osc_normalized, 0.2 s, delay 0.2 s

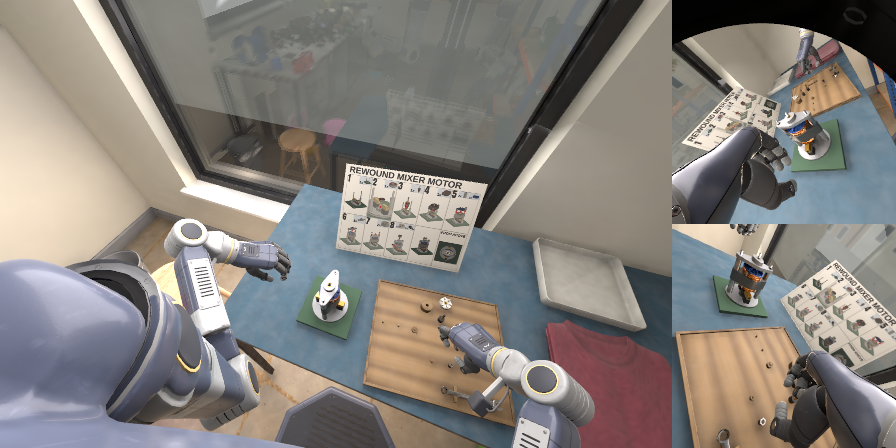R 337 -182 98, 0 0 -100, 74 67 1, 11, tips 17 28 106, 18 65 108, 7 43 74, -10 40 66, -21 39 59. L 350 286 154, 10 -18 -98, -46 87 -21, 19, tips 15 -30 125, 21 -64 125, 4 -65 126, -12 -65 122, -28 -67 109. Base. Camera 103 27 764, 60 22 -77, 34 -94 0

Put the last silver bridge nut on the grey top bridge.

[-0.008, -0.033, -0.079, 0.004, 0.014, -0.041, 0.77, 0.000, 0.000, 0.000, 0.000, 0.000, 0.000, 0.000, 0.000, 0.000, 0.000, 0.000, 0.000, 0.000, 0.000, 0.000, 0.000, 0.000, 0.000, 0.000, 0.000, 0.000, 0.60, 0.000, 0.000, 0.000, 0.000, 0.000, 0.000, 0.000, 0.000, 0.000, 0.000, 0.000, 0.000, 0.000, 0.000, 0.000, 0.000, 0.000, 0.000]
